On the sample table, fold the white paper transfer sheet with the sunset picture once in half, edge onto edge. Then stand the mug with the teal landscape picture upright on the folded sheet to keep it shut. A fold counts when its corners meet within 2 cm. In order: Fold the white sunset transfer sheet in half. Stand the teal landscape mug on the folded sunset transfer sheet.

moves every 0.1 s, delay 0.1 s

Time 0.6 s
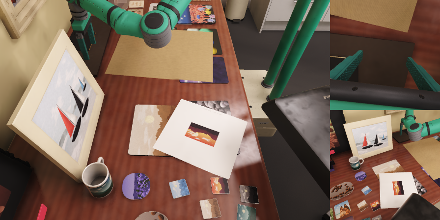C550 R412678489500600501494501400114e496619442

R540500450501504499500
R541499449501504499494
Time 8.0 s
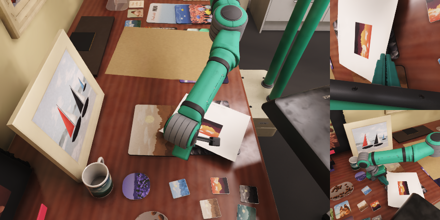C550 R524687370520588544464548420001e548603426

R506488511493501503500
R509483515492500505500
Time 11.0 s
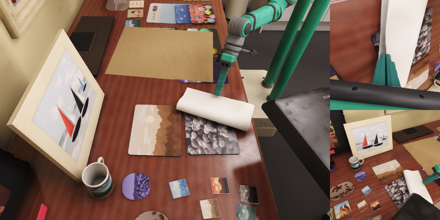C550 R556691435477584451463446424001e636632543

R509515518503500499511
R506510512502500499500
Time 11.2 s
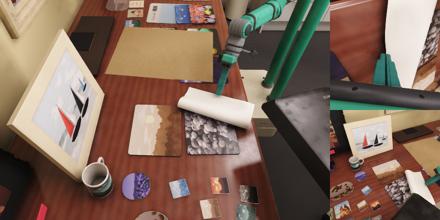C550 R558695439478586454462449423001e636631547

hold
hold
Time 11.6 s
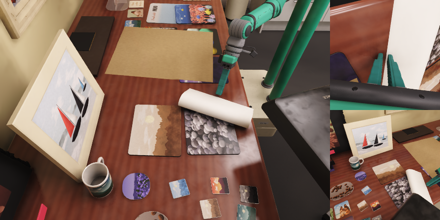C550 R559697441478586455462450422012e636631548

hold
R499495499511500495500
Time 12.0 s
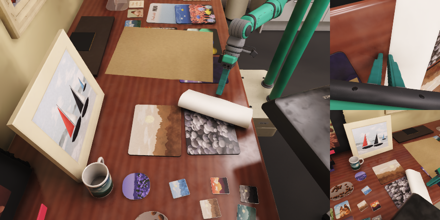C550 R559695441482592464460460418014e639628531

R497481494521507488518
R494477488517517488500e493472414
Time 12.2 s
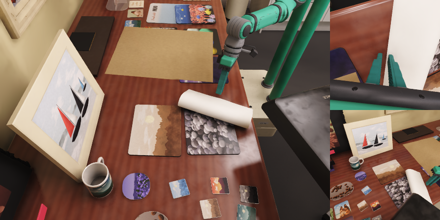C550 R558692440489597480455477414030e640623512

R490474482513527490519e485482428
R489477479508533493500e484484443
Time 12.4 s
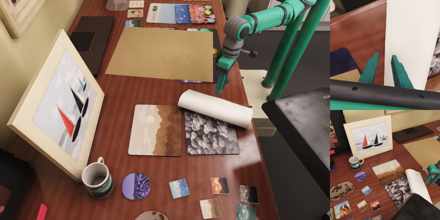C550 R557686437496600493441492420048e637618496

R490484479505535496520e488478455
R492492478502535498500e489489469
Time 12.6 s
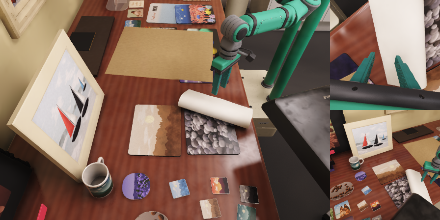C550 R555682432499600499422498437067e635614486

R492496478500535499521e488501480
R492498479500536500500e490497482
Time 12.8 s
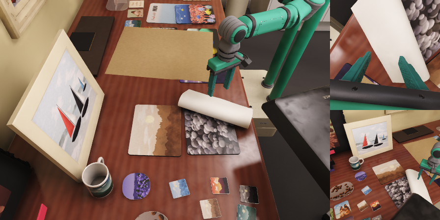C550 R553680428500600501408500460087e632614481

R492499478500536500520e492491481
R492499478499536500500e489501485
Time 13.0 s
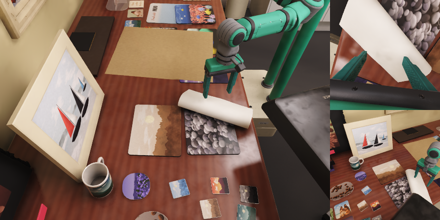C550 R551680423500600501401500486108e630612476

R492498479499535501515e490502486
R493499482500532501500e492494486
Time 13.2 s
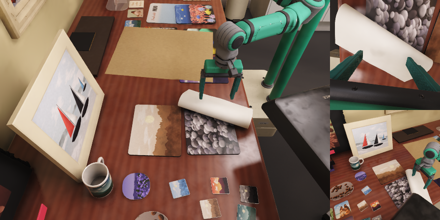C550 R550680418500600501401500514126e628612473

R495499485500526500500e494490486
R497499491499515500500
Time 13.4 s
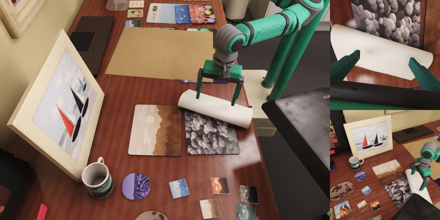C550 R548680414500600501407499536128e627610470

hold
R500500500
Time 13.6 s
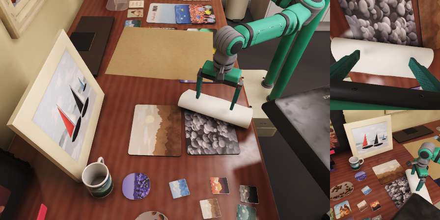C550 R548679413500600501410500544128e627609469

hold
R500501500
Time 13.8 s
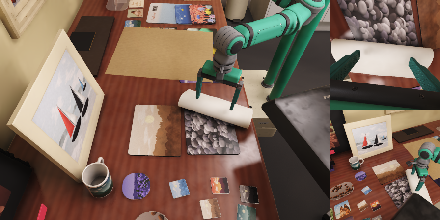C550 R548679413500600500410500543128e627609469

R501508504500498500500
R503515508500496500500
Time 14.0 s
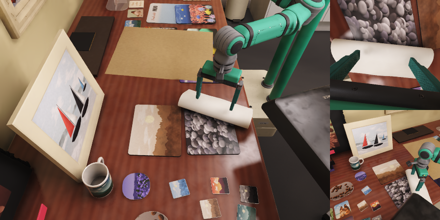C550 R548681413500600500409500542128e627610470

R503517507
R501516503
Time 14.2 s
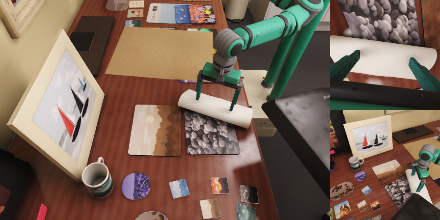C550 R549685415500600500408500540128e627613472

R498514497
R496511492
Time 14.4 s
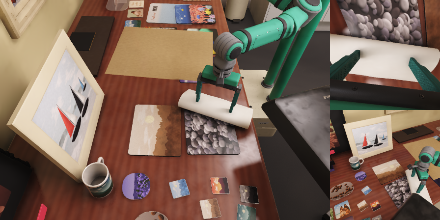C550 R549688415500600500408500540128e627614472

R494508488500501500500
R493506486
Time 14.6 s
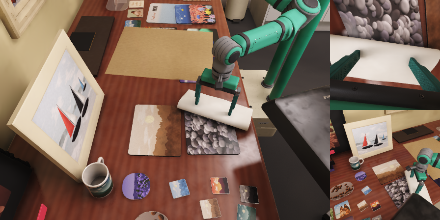C550 R547690412500600501409500541128e625615470

R493505485499502500500
R493504485
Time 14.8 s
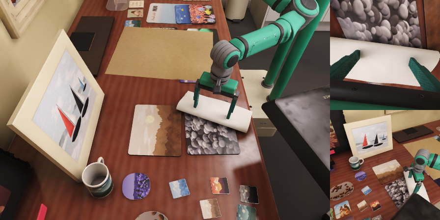C550 R546691409500600500409500542128e623615468

R493504486
R494504487500501500500
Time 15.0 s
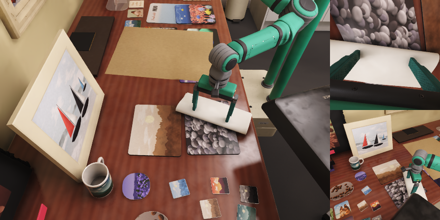C550 R545692406500600500409500542128e621615465

R496502492
hold
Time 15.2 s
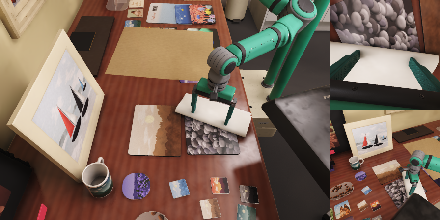C550 R544693404500600501410500543128e619615464

hold
hold
R502500504500498500500
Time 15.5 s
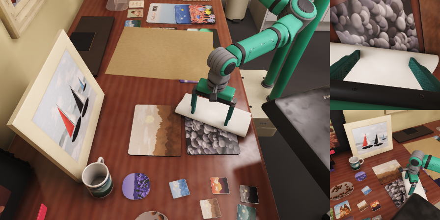C550 R544692404500600500410500543128e620615464

R503500507500495500500
R502500506
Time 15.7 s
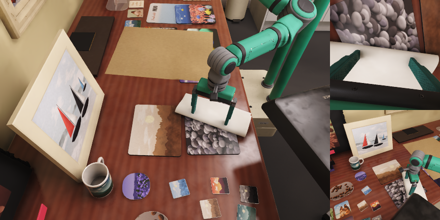C550 R544692405500600500408500540128e620615465

hold
hold
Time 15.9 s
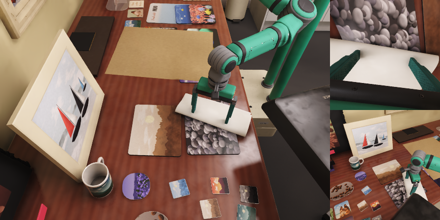C550 R544692406500600500408500539128e621616465

hold
R499500501500495500500
R499500501500492500500
